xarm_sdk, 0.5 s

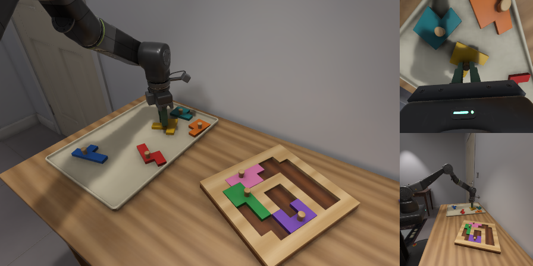R 725 42 35, 0 0 -100, -63 -78 0, 14. Base. Camera 151 -397 513, 71 37 -60, 45 -89 -2
arm.set_servo_cartesian([725.3, 42.2, 34.8, 180.0, 0.1, -39.1])
arm.set_gripper_position(111)
base.move(0.0, 0.0, 0.0)

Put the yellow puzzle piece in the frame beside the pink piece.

arm.set_servo_cartesian([724.9, 43.3, 41.9, 180.0, 0.0, -39.1])
arm.set_gripper_position(0)
base.move(-0.1, 0.0, 0.0)
